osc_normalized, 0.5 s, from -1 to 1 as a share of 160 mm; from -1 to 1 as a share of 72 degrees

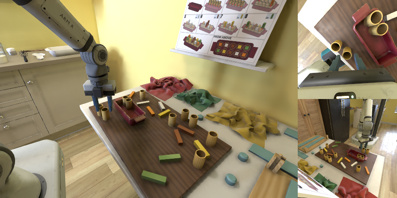R 363 197 74, 0 1 -100, 88 -47 -1, 44. Camera 285 -316 404, 43 75 -51, 87 -49 1

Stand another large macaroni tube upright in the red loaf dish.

[-0.005, -0.003, -0.037, 0.000, 0.000, 0.000, 0.20]
